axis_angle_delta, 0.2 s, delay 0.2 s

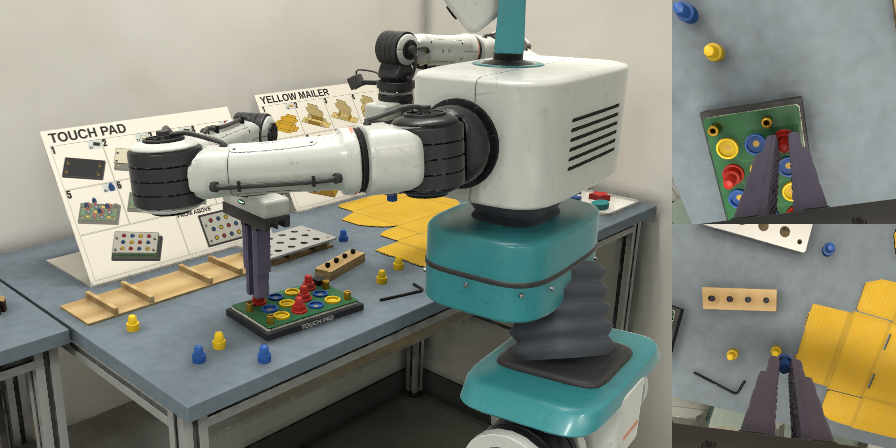R 358 -138 975, 0 0 -100, 0 -100 0, 12. L 394 195 868, 0 0 -100, 97 -23 0, 12. Base. Camera -446 1027 1354, 60 -74 -30, -78 -63 0

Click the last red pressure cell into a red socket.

right gripper: 0.0
left position: 0.0 0.1 -0.5; gripper: 0.0
base: 0.0 0.0 0.0
